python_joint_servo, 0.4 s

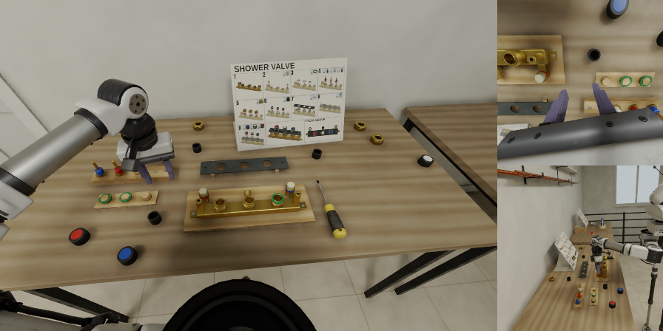R joints -83 99 80 114 78 95 136, 637 189 128, 0 0 -100, -21 98 0, 46. Torso joints 591. Base. Head -6 47. Camera 249 -8 562, 68 -7 -73, -10 -100 0
arm.servo_j([-1.457, 1.723, 1.400, 1.993, 1.365, 1.661, 2.374])
arm.gripper.move(0.046)
torso.move(0.591)
base.move(0.000, 0.000, 0.000)
head.move(-0.099, 0.819)

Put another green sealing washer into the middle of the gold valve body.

arm.servo_j([-1.489, 1.710, 1.431, 1.754, 1.413, 1.683, 2.586])
arm.gripper.move(0.051)
